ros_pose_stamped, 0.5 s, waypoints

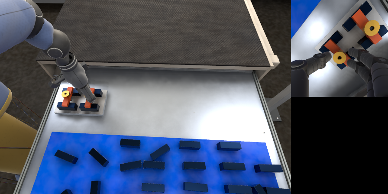R 528 204 86, 1 1 -100, -77 64 0, 38, tips 0 -31 177, 15 29 178, -15 29 178. Base. Camera 848 -98 670, -12 49 -86, 98 20 -3
pose: {position: {x: 0.5280, y: 0.2039, z: 0.0863}, orientation: {x: -0.423, y: 0.906, z: 0.003, w: 0.005}}
gripper: {position: 0.0378}
thumb: {thumb_x: 0.0000, thumb_y: -0.0309, thumb_z: 0.1767}
index: {index_x: 0.0152, index_y: 0.0293, index_z: 0.1784}
middle: {middle_x: -0.0152, middle_y: 0.0294, middle_z: 0.1779}
base: {forward: 0.0000, left: 0.0000, turn_left: 0.000}

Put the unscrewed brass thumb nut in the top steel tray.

pose: {position: {x: 0.5268, y: 0.2041, z: 0.0865}, orientation: {x: 0.055, y: 0.998, z: 0.004, w: 0.001}}
gripper: {position: 0.0227}
thumb: {thumb_x: 0.0000, thumb_y: -0.0251, thumb_z: 0.1767}
index: {index_x: 0.0152, index_y: 0.0233, index_z: 0.1784}
middle: {middle_x: -0.0152, middle_y: 0.0194, middle_z: 0.1779}
base: {forward: 0.0002, left: 0.0001, turn_left: 0.000}
